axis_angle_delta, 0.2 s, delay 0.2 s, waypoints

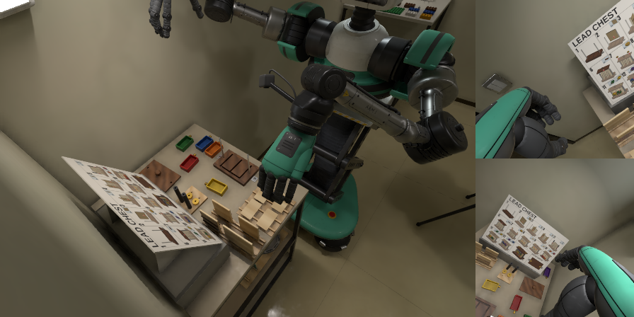R 472 -282 1389, 0 0 -100, 100 0 0, 96, tips 15 -12 123, 21 106 124, 4 106 125, -13 107 122, -28 104 102. L 614 122 1209, 0 0 -100, -100 -5 0, 28, tips 15 -25 124, 21 -68 125, 4 -68 125, -12 -69 122, -28 -70 109. Base. Camera 862 297 1672, -41 -48 -78, -67 74 -9

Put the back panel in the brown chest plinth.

right position: 0.1 0.0 0.1; rotation: 0.99 0.12 0.00 0.2
left position: 1.3 -2.9 -6.0; rotation: 0.01 0.02 -1.00 2.8; gripper: 2.3; thumb: 0.0 -0.1 -0.1; index: 0.0 0.0 0.0; middle: 0.0 0.1 0.0; ring: 0.0 0.0 0.0; little: 0.0 0.1 0.0
base: 0.0 0.0 0.0
